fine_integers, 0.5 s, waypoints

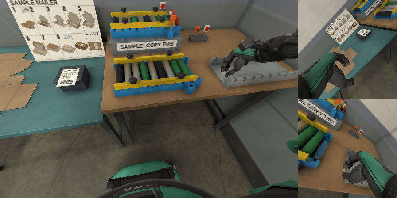R 455 -420 935, 5 0 -100, 97 -23 5, 12, tips 15 33 125, 24 58 125, 6 62 125, -10 43 56, -22 42 51. L 274 559 1063, 1 0 -100, -98 19 -1, 46, tips 15 -16 124, 24 -78 126, 7 -77 125, -10 -40 66, -22 -39 59. Base. Head -10 45. Camera 154 -14 1239, 56 -12 -82, -17 -98 3
45515,-41960,93545,24340,19346,518,1247,1485,3251,12454,2379,5842,12535,584,6155,12546,-1007,4316,5560,-2175,4164,5118,27379,55920,106289,-19916,24228,-120,4607,1523,-1627,12428,2444,-7773,12582,650,-7696,12512,-970,-4003,6603,-2160,-3870,5930,0,0,0,-1742,7841

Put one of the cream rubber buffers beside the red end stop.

46749,-44094,94297,26936,15393,396,0,1685,4649,11955,2244,5198,12321,578,5406,12250,-1021,4348,5535,-2132,4162,5118,27399,55909,106289,-19915,24229,-121,4583,1539,-1693,12432,2441,-7778,12579,653,-7687,12514,-973,-4001,6591,-2130,-3875,5857,3,0,1,-1771,7838
